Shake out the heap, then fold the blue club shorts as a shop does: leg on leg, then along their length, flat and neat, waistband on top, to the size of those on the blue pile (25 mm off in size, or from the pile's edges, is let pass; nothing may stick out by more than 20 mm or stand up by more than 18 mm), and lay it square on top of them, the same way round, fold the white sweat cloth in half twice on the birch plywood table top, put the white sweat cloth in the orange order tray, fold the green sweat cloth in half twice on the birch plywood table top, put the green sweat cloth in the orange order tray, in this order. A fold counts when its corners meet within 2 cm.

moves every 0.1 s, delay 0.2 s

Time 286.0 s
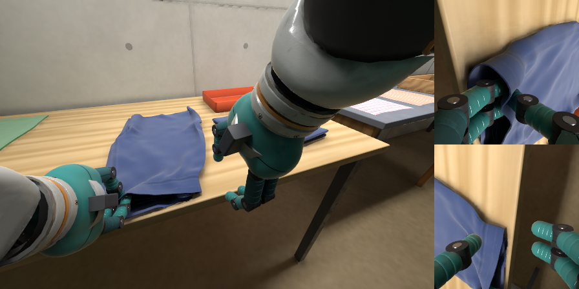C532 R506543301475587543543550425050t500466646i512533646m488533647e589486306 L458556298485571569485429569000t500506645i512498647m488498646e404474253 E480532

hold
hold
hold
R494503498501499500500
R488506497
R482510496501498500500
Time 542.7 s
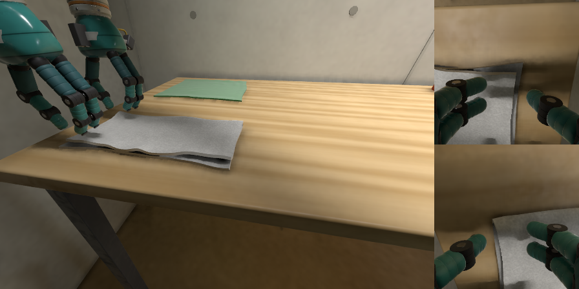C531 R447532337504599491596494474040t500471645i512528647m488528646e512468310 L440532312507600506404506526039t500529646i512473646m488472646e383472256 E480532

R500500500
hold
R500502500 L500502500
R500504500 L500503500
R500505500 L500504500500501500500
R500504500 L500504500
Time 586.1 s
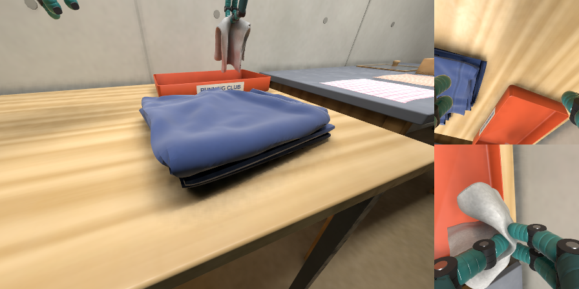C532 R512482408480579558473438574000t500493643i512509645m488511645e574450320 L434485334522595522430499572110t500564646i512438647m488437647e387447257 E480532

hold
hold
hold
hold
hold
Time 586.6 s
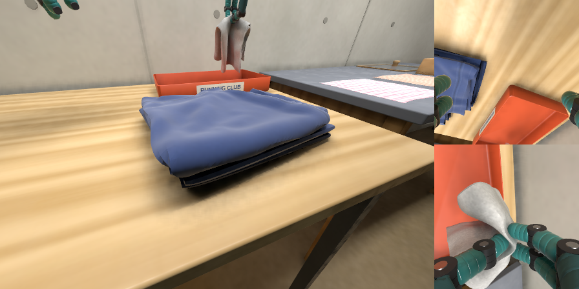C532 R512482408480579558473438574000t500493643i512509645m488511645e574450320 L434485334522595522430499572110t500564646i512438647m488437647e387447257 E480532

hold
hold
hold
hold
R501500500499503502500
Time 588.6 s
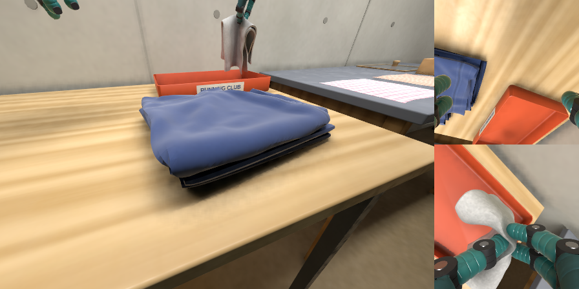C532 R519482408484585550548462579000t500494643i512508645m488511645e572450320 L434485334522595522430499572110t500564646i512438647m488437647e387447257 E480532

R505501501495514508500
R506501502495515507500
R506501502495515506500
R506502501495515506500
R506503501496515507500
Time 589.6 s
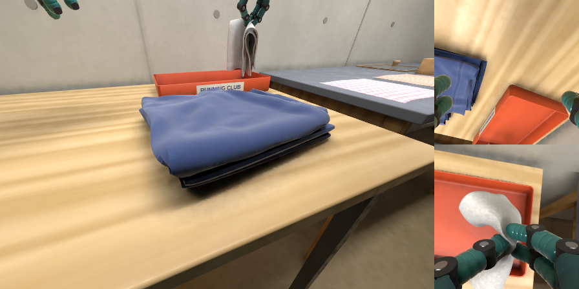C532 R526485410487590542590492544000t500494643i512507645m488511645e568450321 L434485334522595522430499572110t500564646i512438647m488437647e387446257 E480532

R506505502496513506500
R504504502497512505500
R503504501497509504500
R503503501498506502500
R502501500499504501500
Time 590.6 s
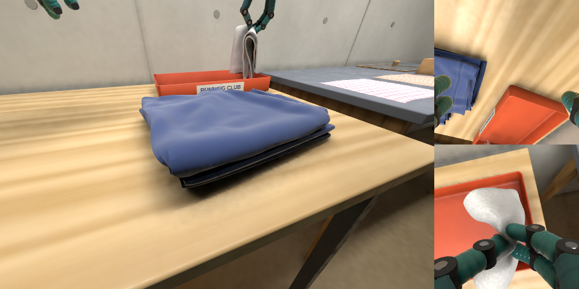C532 R529488411487591539597504522000t500494643i512507645m488511645e566451321 L434485334522595522430499572110t500564646i512438647m488437647e387446257 E480532

hold
hold
hold
hold
hold
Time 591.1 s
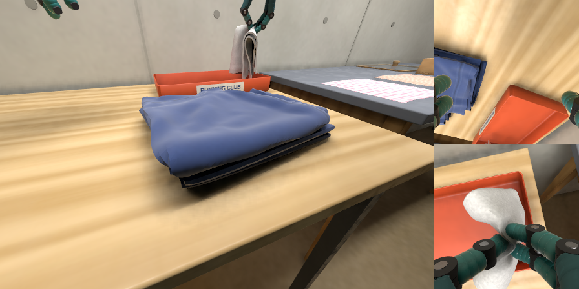C532 R529488411488591539597504522000t500494643i512507645m488511645e566451321 L434485334522595522430499572110t500564646i512438647m488437647e387447257 E480532

hold
hold
hold
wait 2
R500501501501501498500
R501503502502502496500
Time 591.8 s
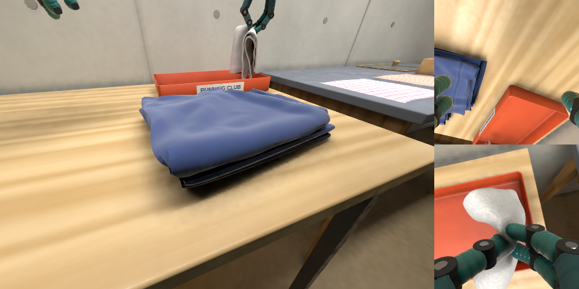C532 R529488411488591539598504522000t500494643i512507645m488511645e566451321 L434485334522595522430499572110t500564646i512438647m488437647e387447257 E480532

R500505503502503494500
R500507503503505491500
R500507503503505490500
R501507503503505490500
R501507503503505490500
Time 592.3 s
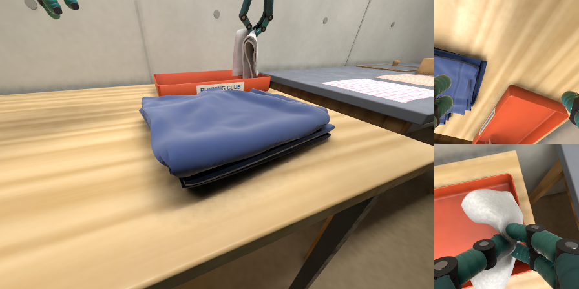C532 R529490412502590543598490516000t500494643i512507645m488511646e562451322 L434485334522595522430499572110t500564646i512438647m488437647e387447257 E480532

R500508503503505491500
R501506503503504492500
R501504502502503494500
R501501501501502497500
R500500500
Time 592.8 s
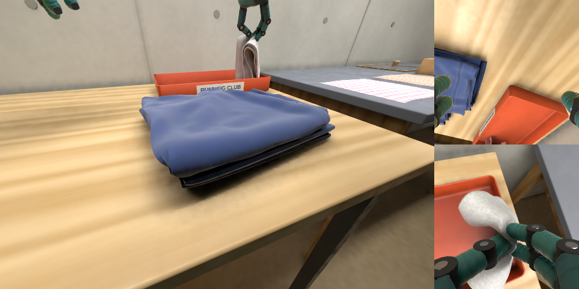C532 R530494414520586546596474508000t500494643i512508645m488511646e556452322 L434485334522595522430499572110t500564646i512438647m488437647e387446257 E480532

hold
hold
hold
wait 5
R500501500500499502500
R500503500499498504500
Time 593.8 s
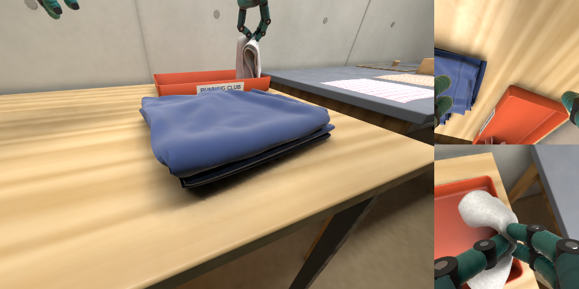C532 R530494414519586547596474508000t500494643i512508645m488511646e556452322 L434485334522595522430499572110t500564646i512438647m488437647e387447257 E480532

R499505500498498505500
R498506500498497507500
R496505499498496508500
R495505498498496509500
R493505498498496509500
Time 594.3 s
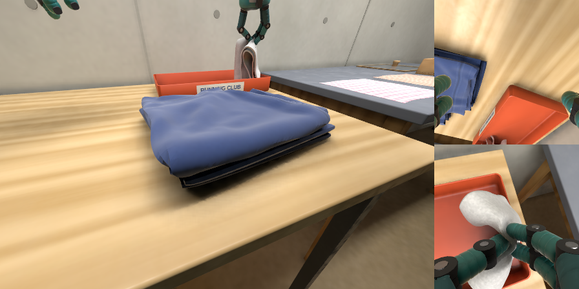C532 R529496413506589545598486514000t500494643i512508645m488511646e560454322 L434485334522595522430499572110t500564646i512438647m488437647e387447257 E480532

R492504498498497508500
R489503497498497507500
R487503496498497507500
R486503495499497507500
R485503495499497507500
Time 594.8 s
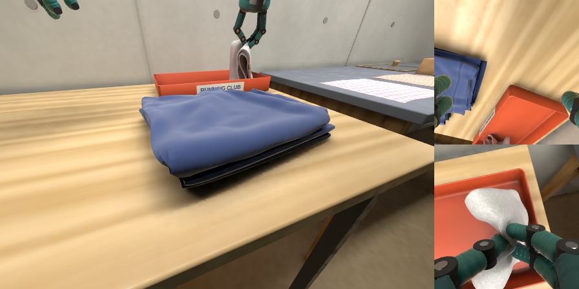C532 R523498412492591542598500520000t500494643i512507645m488511645e563456322 L434485334522595522430499572110t500564646i512438647m488437647e387447257 E480532

R486504495498497506500
R485504495498497506500
R486505495499498505500
R487506495499499504500
R488507496498499503500
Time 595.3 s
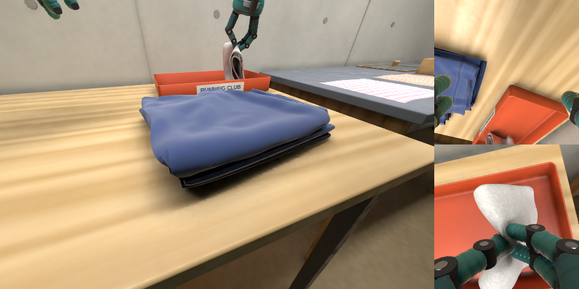C532 R515501409480590539596511525000t500494643i512507645m488510645e564458322 L434485334522595522430499572110t500564646i512438647m488437647e387447257 E480532

R487507496498498503500
R488507496499499503500
R490506496499499502500
R493505497499499502500
R496504499
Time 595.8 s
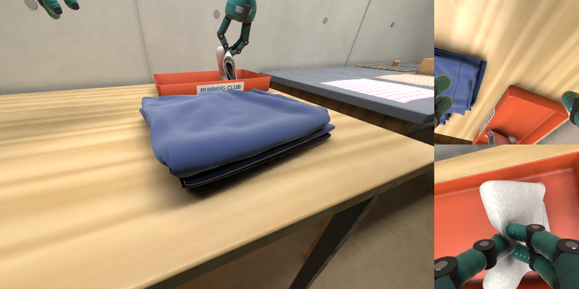C532 R509504407475590536595516527000t500494643i512507645m488510645e562461322 L434485334522595522430499572110t500564646i512438647m488437647e387446257 E480532

hold
R499500500
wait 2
R497500498
R493500497
R489501496
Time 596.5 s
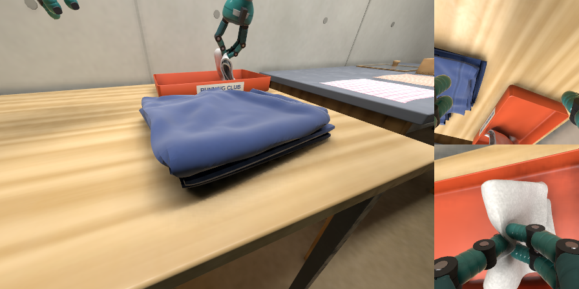C532 R507505406473590535595517528000t500494643i512507645m488510645e562461322 L434485334522595522430499572110t500564646i512438647m488437647e387446257 E480532

R486501494
R484502493
R484502493
R484502493
R485501494
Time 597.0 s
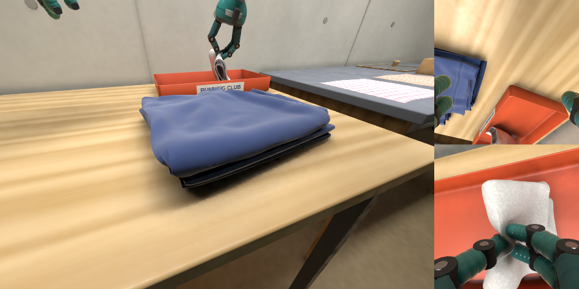C532 R500506404474590535595517528000t500494643i512507645m488510645e559462323 L434485334522595522430499572110t500564646i512438647m488437647e387447257 E480532

R484501494
R485502494
R488502494
R491501496
R495500498
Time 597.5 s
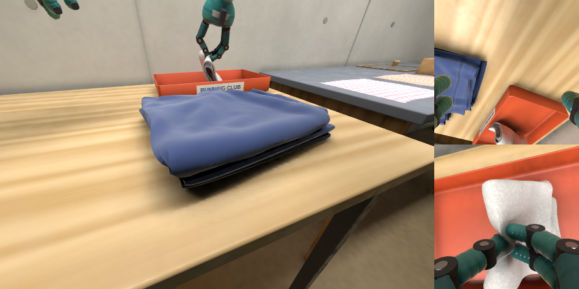C532 R492507400474590535595517528000t500494643i512507645m488510645e555462323 L434485334522595522430499572110t500564646i512438647m488437647e387447257 E480532

hold
hold
hold
hold
hold
R498501500
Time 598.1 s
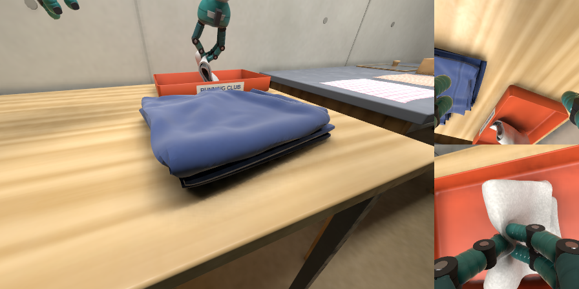C532 R490507399474590535595517528000t500494643i512507645m488510645e555462323 L434485334522595522430499572110t500564646i512438647m488437647e387447257 E480532

R495503499500501499500
R492505498500501498500
R490505498500501498500
R489506497501501498500
R489508497501501498500
R489509497500501498500
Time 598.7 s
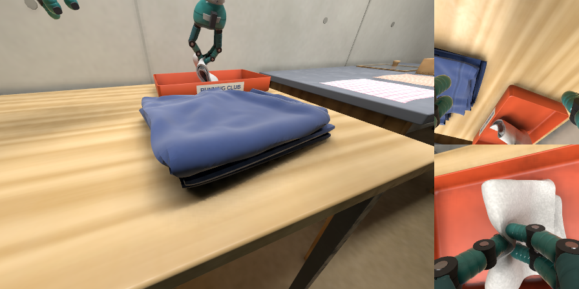C532 R487509399476590536595514526000t500494643i512507645m488510645e550463322 L434485334522595522430499572110t500564646i512438647m488437647e387446257 E480532

R488508497500502498500
R488508497501502497500
R489509497501502497500
R489509497501502496500
R489509497501502496500
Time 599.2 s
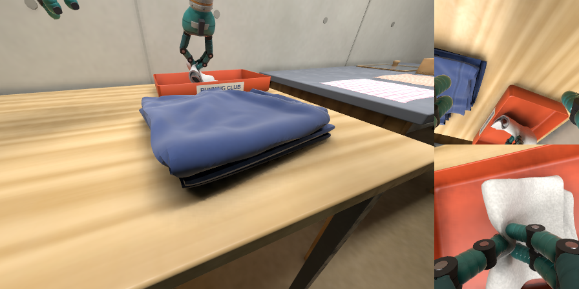C532 R480514397483591538597509524000t500494643i512507645m488510645e543464322 L434485334522595522430499572110t500564646i512438647m488437647e387446257 E480532

R489509496501502496500
R490510496501502495500
R490510497501502495500
R490510497501503495500
R491509497501503495500
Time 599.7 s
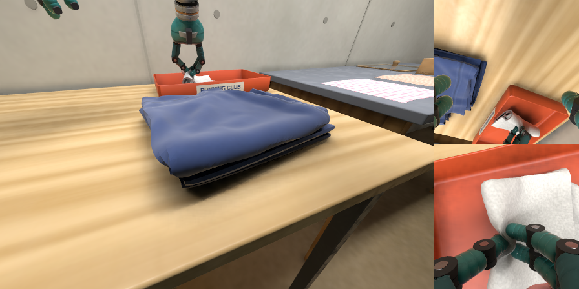C532 R475519395491591540598501521000t500494643i512507645m488511645e532465319 L434485334522595522430499572110t500564646i512438647m488437647e387446257 E480532

R493508497501502495500
R495506498501502496500
R496504499501502497500
hold
hold
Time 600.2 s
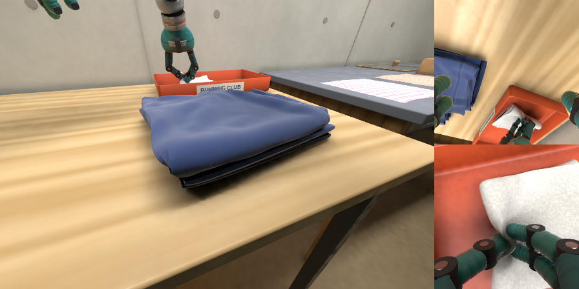C532 R471523394500591541598492517000t500494643i512507645m488511645e521466315 L434485334522595522430499572110t500564646i512438647m488437647e387446257 E480532

hold
hold
R500501500t500521487i500484492m500482491
R499502500t500506495i500497497m500495496
R499503500t500487501i500512501m500509500
R499503500t500480502i500517502m500514501
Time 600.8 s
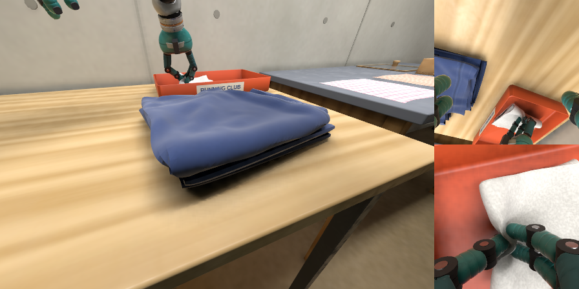C532 R471524394501591542598491516000t500494643i512508645m488511646e520466314 L434485334522595522430499572110t500564646i512438647m488437647e387447257 E480532

R500504500t500479503i500517502m500515502
R499504500500499500500t500488501i500510501m500510501
R499503500t500496500i500504500m500503500
Rt500501500
Rt500501500i500499500
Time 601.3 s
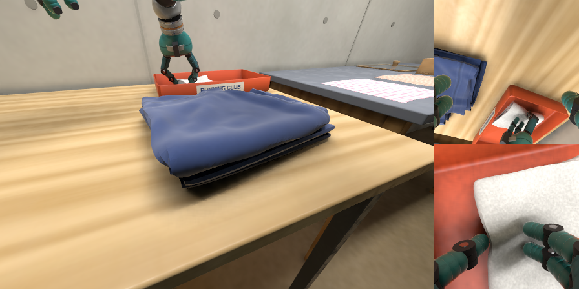C532 R471526394501591541598492517037t500472645i512526647m488526646e519467314 L434485334522595522430499572110t500564646i512438647m488437647e387447257 E480532

Rt500504499i500496499m500497499
Rt500508498i500493499m500494499
Rt500508498i500493499m500493499
Rt500505499
Rt500501500
Rt500500501m500499500
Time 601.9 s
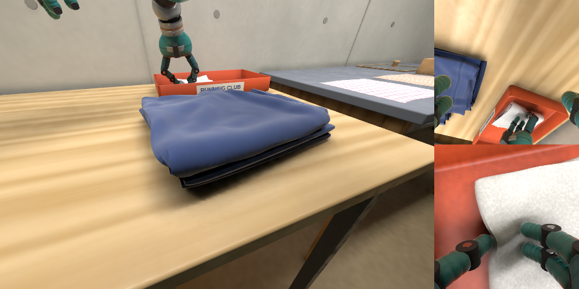C532 R471526394501591541598491517023t500480643i512520646m488520645e519467314 L434485334522595522430499572110t500564646i512438647m488437647e387447257 E480532

Rt500499501
R499494499t500496501i500504501m500504501
R498487498499500501500t500488501i500512501m500512501
R498481497499500502500t500483501i500518501m500518501
R500478496499499503500t500485501i500516501
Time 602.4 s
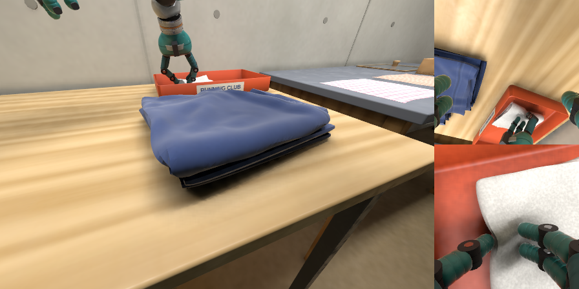C532 R470523394500591541598492517030t500476645i512522646m488523646e520466314 L434485334522595522430499572110t500564646i512438647m488437647e387446257 E480532

R504480497500498503500i500510500m500509500
R507485498500497502500m500504500
R512489499499497502500
R517490501499497502500
R523491502499497502500
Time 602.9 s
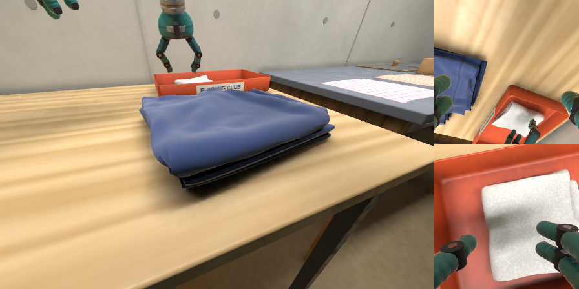C532 R473514392495591540598497521059t500461646i512538647m488537646e532462319 L434485334522595522430500572110t500564646i512438647m488437647e387447257 E480532

R528492503499497502500
R534494505499497502500
R537496505499497502500
R533498504499497501500
R526499504500498501500
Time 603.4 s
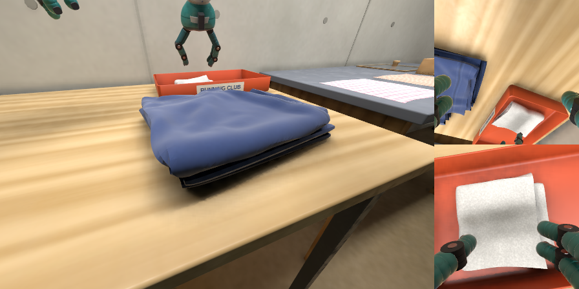C532 R489510394489591539596500526060t500461646i512538647m488538646e552461323 L434485334522595522430499572110t500564646i512438647m488437647e387447257 E480532

R514499502
hold
hold
hold
hold
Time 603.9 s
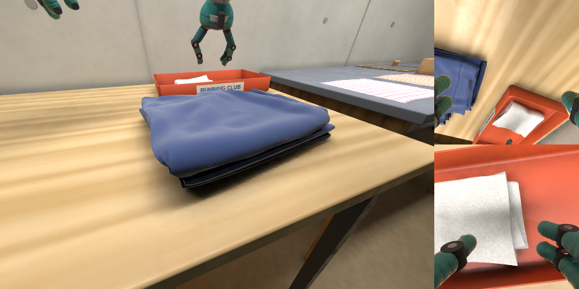C532 R496510395487591539596501528060t500461646i512538647m488538646e559461323 L434485334522595522430499572110t500564646i512438647m488437647e387447257 E480532

Rt500491501i500508501m500509501
Rt500470498i500528499m500529499
Rt500452490i500550491m500550491
Rt500450481i500552483m500551483
Rt500465481i500534484
Ri500519487m500519487
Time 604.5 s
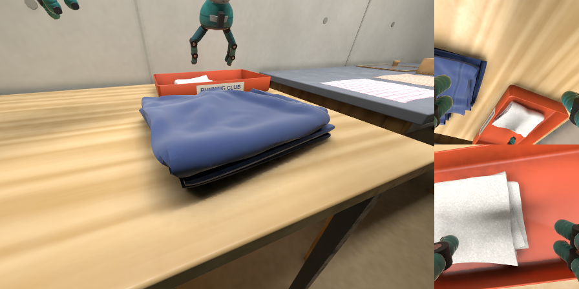C532 R496510395487591539596501528126t500424642i512575644m488575644e559461323 L434485334522595522430499572110t500564646i512438647m488437647e387446257 E480532

Ri500508494m500509494
hold
R499501500t500501500i500496503m500495503
R494506497498498499500t500510509i500487508m500487508
R488511493495496497500t500504503i500497502m500497502
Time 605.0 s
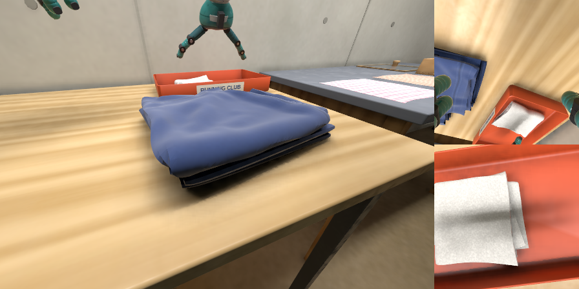C532 R496510395487591539596501528126t500399626i512601630m488601630e559461323 L434485334522595522430499572110t500564646i512438647m488437647e387446257 E480532

R484514491495495496500t500501501i500499500m500499500
R483514490495495496500t500504504i500497502m500497502
R484514490495495496500t500503503i500496502m500496502
R485513491495495497500t500505504i500496502m500496502
R490509494496496498500t500503502i500497502m500497502
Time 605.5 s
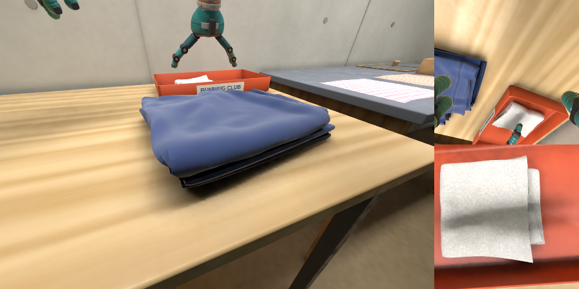C532 R489516391490595530593499535126t500406633i512594634m488593635e548463322 L434485334522595522430499572110t500564646i512438647m488437647e387446257 E480532

Rt500510506i500495503m500495503
Rt500501501i500498501m500498501
R500500500
R500501500
R499510501498500499500m500501500
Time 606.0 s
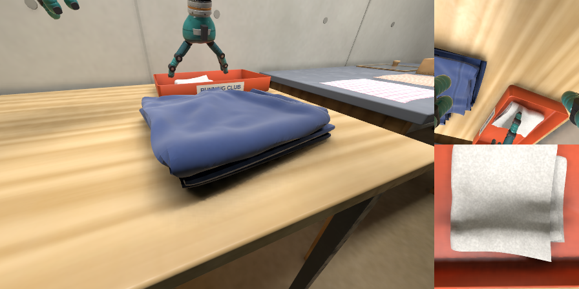C532 R485519389491596526592498540126t500411637i512588637m488588637e544464322 L434485334522595522430499572110t500564646i512438647m488437647e387446257 E480532

R499519502494499499500
R498523502492499499500
R498522501493499499500
R499514500496499499500
R500505500498500499500
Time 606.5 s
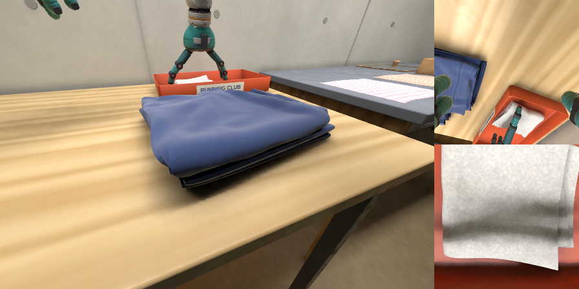C532 R485527389492598517591500541126t500410636i512589637m488589637e532467319 L434485334522595522430499572110t500564646i512438647m488437647e387446257 E480532

hold
hold
hold
R501502500
R501503499
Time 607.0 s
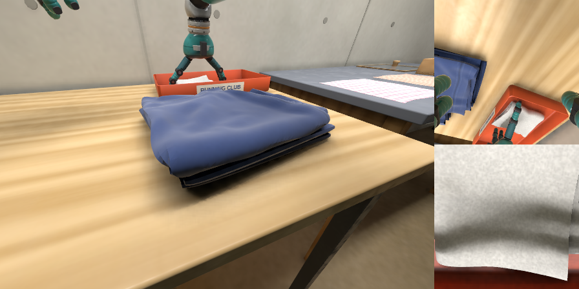C532 R484529389493599514591501541126t500410636i512589637m488589637e528467318 L434485334522595522430499572110t500564646i512438647m488437647e387446257 E480532

R500503499
R500503500
R500504500
R500504500
hold
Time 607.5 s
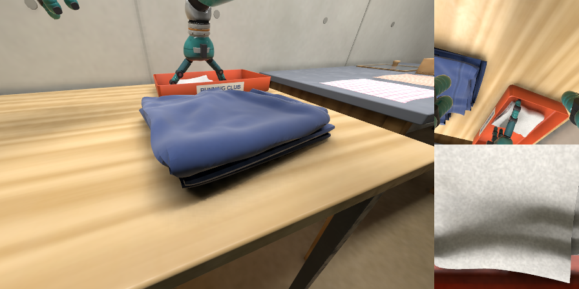C532 R485531389493599514591501541126t500410636i512589637m488589637e529468318 L434485334522595522430499572110t500564646i512438647m488437647e387447257 E480532

R500501500501499500500
hold
R500500500500500500500
hold
hold
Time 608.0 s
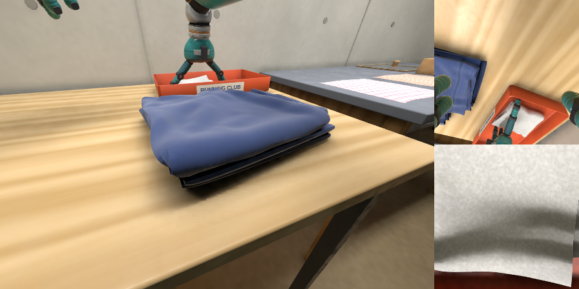C532 R485532389493599515591500542126t500410636i512589637m488589637e530469318 L434485334522595522430499572110t500564646i512438647m488437647e387447257 E480532

R501499500499500500500t500504503i500498502m500496503
Rt500506504i500497503m500494504
R501499500499500500500t500506504i500496503m500494504
R501499499498500500500t500505503i500495503m500494503
Rt500501500i500497502m500499501
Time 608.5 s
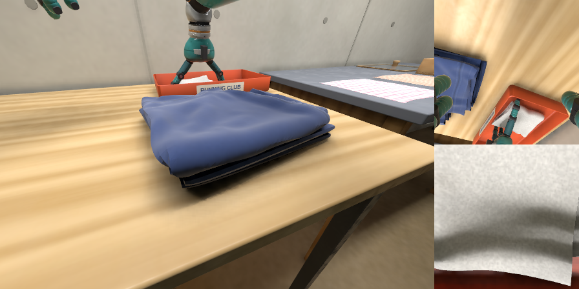C532 R485531389493599513591501541126t500415640i512586639m488584641e529468318 L434485334522595522430499572110t500564646i512438647m488437647e387447257 E480532

Rt500506503i500494503m500494503
Rt500515506i500488505m500487505
Rt500525509i500481507m500480507
hold
Rt500515505i500486506m500484506
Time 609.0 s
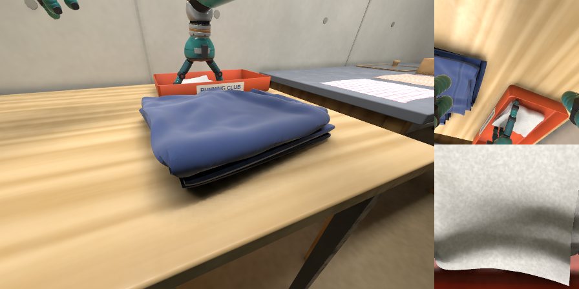C532 R485531388493599512591501542126t500430646i512573645m488574645e527468317 L434485334522595522430499572110t500564646i512438647m488437647e387446257 E480532

R500503500t500506503i500494504m500491504
Rt500497500i500502501m500498502
Rt500489496i500508497m500502498
Rm500503498
hold
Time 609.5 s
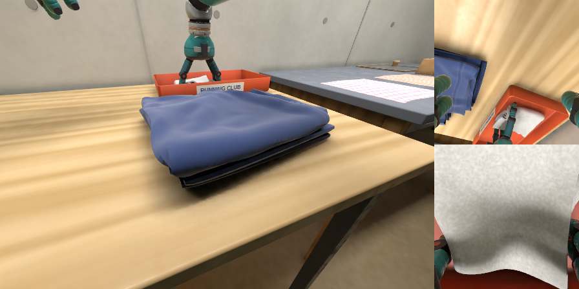C532 R485530388494599512591501542114t500436649i512566649m488568648e526467317 L434485334522595522430499572110t500564646i512438647m488437647e387447257 E480532

Rt500498498i500501499m500500499
Rt500500499m500499500
hold
Rt500501500
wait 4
R501502500500502501500
R501502499500504501500
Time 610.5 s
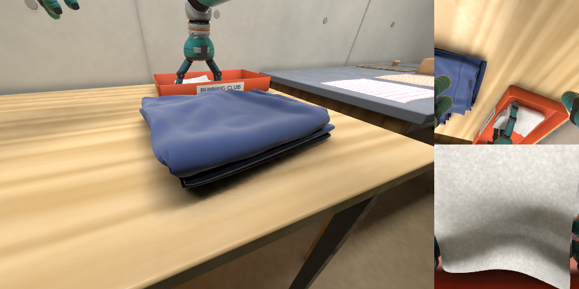C532 R485531388494599512591501542122t500431646i512570647m488569646e526467317 L434485334522595522430499572110t500564646i512438647m488437647e387446257 E480532

R502502498499505500500
R502502497499505500500
R501502498500504501500
R501502499500504501500
R501502499
